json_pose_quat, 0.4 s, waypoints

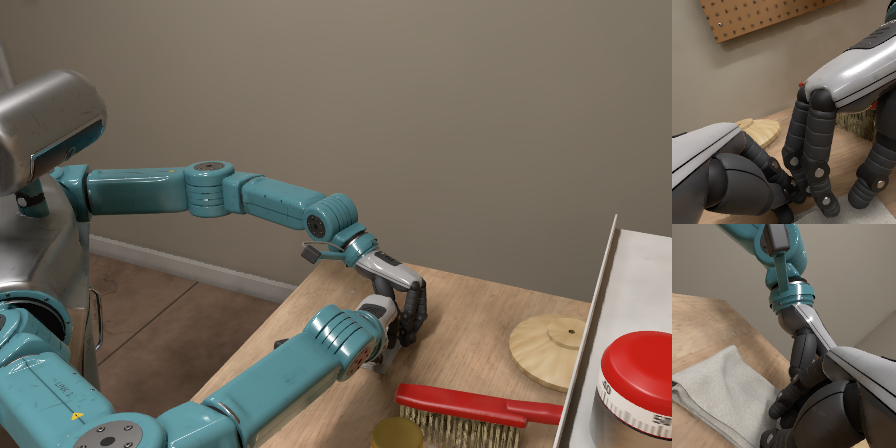R 595 -242 24, 25 27 -93, 63 68 37, 11, tips 15 34 125, 21 60 125, 4 60 125. L 642 -225 17, -7 -49 -87, -77 57 -26, 0, tips 14 -56 121, 23 -48 125, 5 -40 121. Camera 330 -939 642, 25 84 -48, 95 -31 -5
{"right": {"position": [0.595, -0.242, 0.024], "rotation": [0.069, 0.360, 0.914, 0.175], "gripper": 0.011, "thumb": [0.015, 0.034, 0.125], "index": [0.021, 0.060, 0.125], "middle": [0.004, 0.060, 0.125]}, "left": {"position": [0.642, -0.225, 0.017], "rotation": [0.137, 0.408, -0.877, 0.215], "gripper": 0.000, "thumb": [0.014, -0.056, 0.121], "index": [0.023, -0.048, 0.125], "middle": [0.005, -0.040, 0.121]}}

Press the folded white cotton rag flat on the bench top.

{"right": {"position": [0.595, -0.243, 0.021], "gripper": 0.012, "thumb": [0.015, 0.032, 0.124]}, "left": {"position": [0.642, -0.225, 0.014], "rotation": [0.138, 0.409, -0.877, 0.214], "thumb": [0.016, -0.057, 0.121], "index": [0.020, -0.040, 0.121], "middle": [0.005, -0.043, 0.123]}}
